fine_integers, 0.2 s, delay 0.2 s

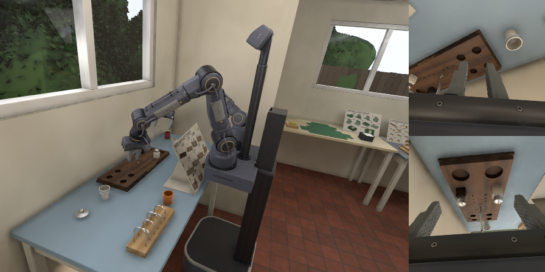R 608 -93 184, -5 57 -82, -100 -8 0, 107. L 405 466 235, 31 -15 -94, 51 86 3, 26. Base. Camera -174 1153 721, 31 -87 -37, -92 -38 11
60787,-9299,18397,-19560,18035,6166,10744,40458,46627,23477,7398,26992,-871,2553,0,0,0

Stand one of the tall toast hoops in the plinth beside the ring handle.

60804,-9304,18388,-19554,18031,6167,10744,32458,50355,21888,4615,26511,-492,2253,6,-9,1
